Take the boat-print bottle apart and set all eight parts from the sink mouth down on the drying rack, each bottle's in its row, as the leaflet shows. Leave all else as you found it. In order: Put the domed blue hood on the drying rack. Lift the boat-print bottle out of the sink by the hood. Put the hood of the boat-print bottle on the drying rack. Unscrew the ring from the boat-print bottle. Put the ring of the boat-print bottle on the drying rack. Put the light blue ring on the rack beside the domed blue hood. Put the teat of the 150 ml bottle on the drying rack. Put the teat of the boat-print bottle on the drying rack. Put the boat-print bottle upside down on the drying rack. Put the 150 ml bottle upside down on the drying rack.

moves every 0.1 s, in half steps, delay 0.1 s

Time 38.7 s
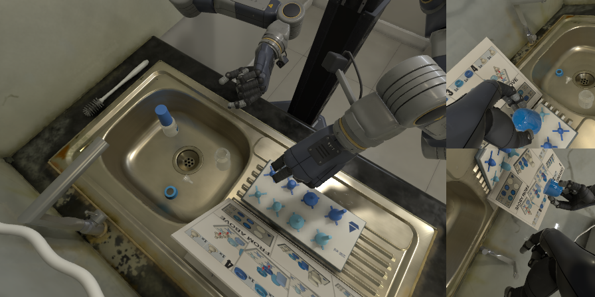C566 R505621345407526473528498404041t515508624i515585625m506543574r490540566l479539560e477608420 L537614294498599516585493552036t515479625i524429625m506428625r490458556l478458551e619612307

R479502521500510470500 L514514482489496496500
R477502523500512470500 L515514481490498498500
R479502524500512470500 L514516482493498498500
R483506526500510470500 L509520484
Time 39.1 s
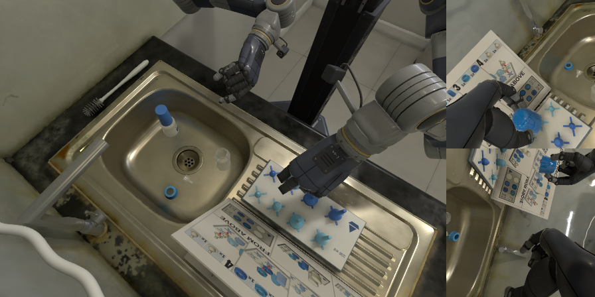C566 R500623350415549481517492402041t515508624i515585625m506543574r490540566l479539560e476610428 L540618289501600508584495554036t515479625i524429625m506428625r490458556l478458551e622614308

R483508529500510470500 L509524484
R483508529500512470500 L509526484
R483508529499512469500 L508524485
R483508529499512469500 L508524485
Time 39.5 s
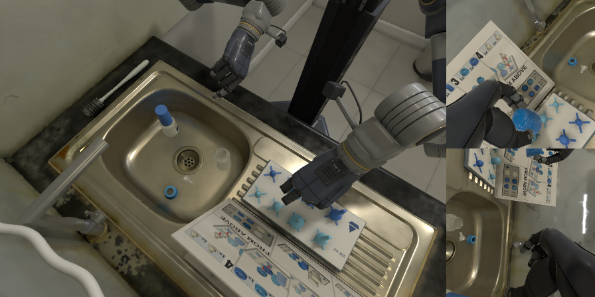C566 R497625355426565487509490401041t515508624i515585625m506543574r490540566l479539560e477615438 L542623285501600507584495555036t515479625i524429625m506428625r490458556l478458551e624617309

R481508530500512470500e509512546 L508524485e511506506
R480508529500510470500 L508526488i500503499
R481510527500510470500 L508524488
R483510529500512470500 L508524485
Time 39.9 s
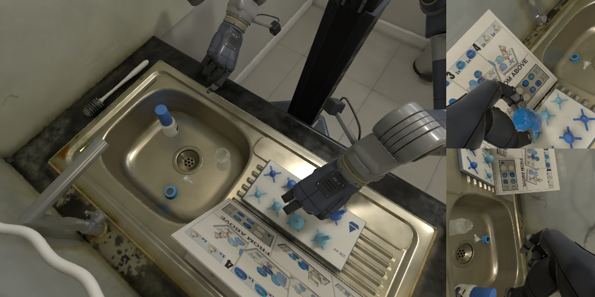C566 R493628362444583493496489401041t515508624i515585625m506543574r490540566l479539560e479618448 L544629281501600507584495555036t515479625i524429625m506428625r490458556l478458551e627619311

R480510529502512469500 L508524485
R478510530502510469500 L508524485
R481510530500510470500 L508524485
R481510530500512470500 L509526486
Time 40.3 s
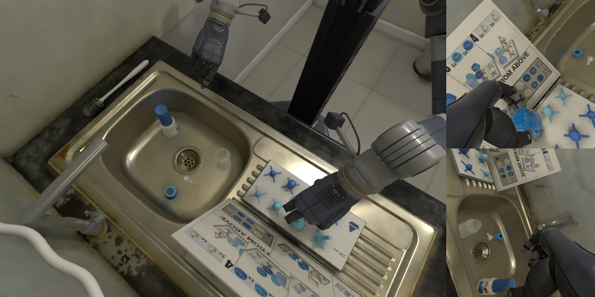C566 R489631368462592497487492401041t515508624i515585625m506543574r490540566l479539560e483622457 L545634278501600507584495555036t515479625i524429625m506427625r490458556l478458551e628621313

R480510529500512470500 L509526486t501490498i500503500
R480510529500512470500 L508524485
R480510529500512470500e517508528 L508524485i500504500m500506498r500499499
R480512529499510469500 L508524485t500490498
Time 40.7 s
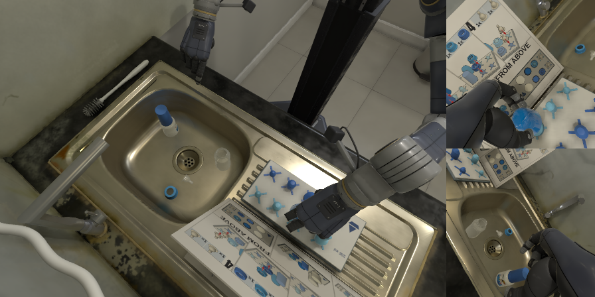C566 R485634375486599500476496403041t515508624i515585625m506543574r490540566l479539560e488626464 L547640274501600507584495555036t515478624i524428625m506427626r490458556l478458551e629624315

R486508523499508477500 L508518488
R495504512501504489500 L504508496
hold
Lt500489498i499505499
